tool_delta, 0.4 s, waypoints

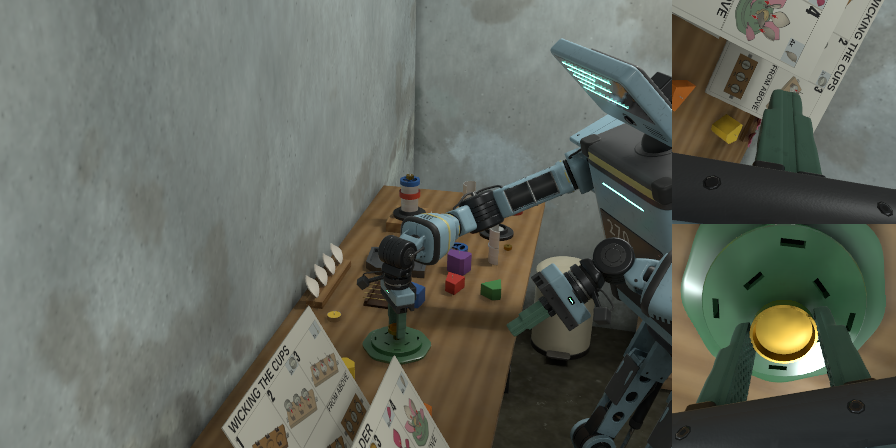R 126 1041 1718, 0 100 -1, -30 1 96, 44. L 303 755 1240, -82 57 -10, -56 -82 -8, 0. Base. Camera 1096, -1 40 92, 100 2 0

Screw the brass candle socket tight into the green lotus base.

R500500501501499578490 L500500500 B500500500
